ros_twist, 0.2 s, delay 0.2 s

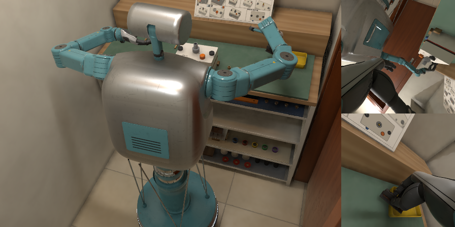R 672 -372 890, 0 1 -100, 87 -50 0, 2, tips 15 37 124, 20 53 125, 4 54 125. L 486 222 1049, 62 -75 21, 75 65 12, 96, tips 15 22 118, 21 -116 118, 4 -117 120. Base. Camera -766 -414 1984, 60 28 -74, 32 -94 -10

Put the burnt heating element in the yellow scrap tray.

right_twist: {linear: {x: 0.013, y: -0.116, z: -0.001}, angular: {x: -0.04, y: -0.03, z: 0.18}}
right_gripper: {position: 0.000}
right_thumb: {thumb_x: 0.000, thumb_y: 0.000, thumb_z: 0.000}
right_index: {index_x: 0.000, index_y: 0.000, index_z: 0.000}
right_middle: {middle_x: 0.000, middle_y: 0.000, middle_z: 0.000}
left_twist: {linear: {x: 0.000, y: 0.000, z: 0.000}, angular: {x: 0.00, y: 0.00, z: 0.00}}
left_gripper: {position: 0.096}
left_thumb: {thumb_x: 0.000, thumb_y: 0.000, thumb_z: 0.000}
left_index: {index_x: 0.000, index_y: 0.000, index_z: 0.000}
left_middle: {middle_x: 0.000, middle_y: 0.000, middle_z: 0.000}
cmd_vel: {linear: {x: 0.000, y: 0.000}, angular: {z: 0.00}}
